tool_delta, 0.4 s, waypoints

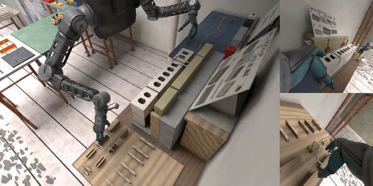R -254 861 409, 2 100 5, -30 6 -95, 81, tips 15 -1 125, 24 96 126, 7 96 126, -10 40 66. L 280 632 1045, -61 70 -37, -44 9 89, 96, tips 15 12 123, 21 -106 124, 4 -106 125, -13 -107 122. Base. Camera 1672, -5 78 63, 100 6 0

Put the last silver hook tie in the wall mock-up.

R503506496503496449515t500491500i500507500m500508500r500500500 L500500500t500500500i500500500m500500500 B500500500
